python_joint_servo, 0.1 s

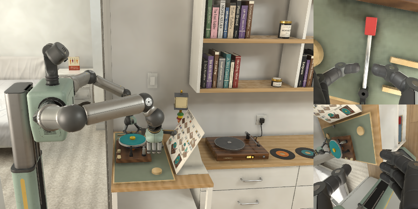R joints 132 64 -125 98 -61 46 -128, 539 -285 336, 7 61 -79, -9 -78 -61, 50, tips 0 -35 145, 23 33 147, 0 33 147, -23 33 146. L joints 93 75 -120 87 -53 14 109, 486 495 27, 13 -23 -97, -99 -11 -10, 17, tips 0 18 129, 23 -100 131, 0 -17 130, -23 -96 135. Torso joints 749. Base. Camera 367 -1552 954, 13 94 -32, 99 -14 2
right.servo_j([2.302, 1.114, -2.178, 1.705, -1.068, 0.797, -2.241])
right.gripper.move(0.050)
right.move_thumb(0.000, -0.035, 0.145)
right.move_index(0.023, 0.033, 0.147)
right.move_middle(0.000, 0.033, 0.147)
right.move_ring(-0.023, 0.033, 0.146)
left.servo_j([1.624, 1.310, -2.089, 1.511, -0.926, 0.239, 1.905])
left.gripper.move(0.017)
left.move_thumb(0.000, 0.018, 0.129)
left.move_index(0.023, -0.100, 0.131)
left.move_middle(0.000, -0.017, 0.130)
left.move_ring(-0.023, -0.096, 0.135)
torso.move(0.749)
base.move(0.000, 0.000, 0.000)

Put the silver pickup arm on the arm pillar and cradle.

right.servo_j([2.303, 1.115, -2.178, 1.706, -1.068, 0.797, -2.241])
right.move_index(0.023, 0.033, 0.146)
left.servo_j([1.617, 1.309, -2.089, 1.510, -0.916, 0.237, 1.906])
left.move_thumb(0.000, 0.019, 0.128)
left.move_index(0.023, -0.103, 0.128)
left.move_ring(-0.023, -0.099, 0.132)
